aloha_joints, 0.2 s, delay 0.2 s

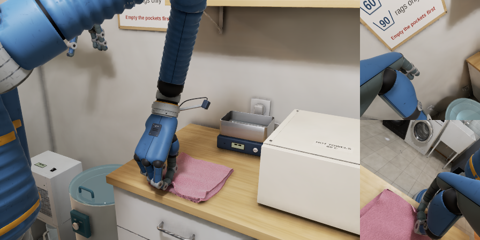R joints 124 31 15 114 131 49 32, 450 -383 25, 22 1 -98, -98 -4 -22, 0, tips 28 61 176, 34 82 178, 11 72 102, -18 69 91. L joints 141 33 45 108 90 51 -109, 705 191 373, 0 0 -100, -100 0 0, 154, tips 26 17 196, 37 -167 198, 7 -168 200, -22 -169 194. Torso joints 381. Camera -318 -928 600, 79 50 -36, 53 -85 -1
[2.454, 0.571, 0.786, 1.892, 1.564, 0.890, -1.897, 1.00, 0.026, 0.017, 0.196, 0.037, -0.167, 0.198, 0.007, -0.168, 0.200, -0.022, -0.169, 0.194, 2.158, 0.535, 0.262, 1.985, 2.291, 0.855, 0.555, 0.00, 0.028, 0.061, 0.176, 0.034, 0.082, 0.178, 0.011, 0.072, 0.102, -0.018, 0.069, 0.091, 0.381]

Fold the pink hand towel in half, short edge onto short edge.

[2.455, 0.571, 0.786, 1.892, 1.564, 0.890, -1.897, 1.00, 0.026, 0.017, 0.196, 0.037, -0.167, 0.198, 0.007, -0.168, 0.200, -0.022, -0.169, 0.194, 2.158, 0.535, 0.262, 1.986, 2.291, 0.854, 0.555, 0.10, 0.030, 0.046, 0.177, 0.031, 0.104, 0.178, 0.010, 0.070, 0.118, -0.018, 0.064, 0.106, 0.381]
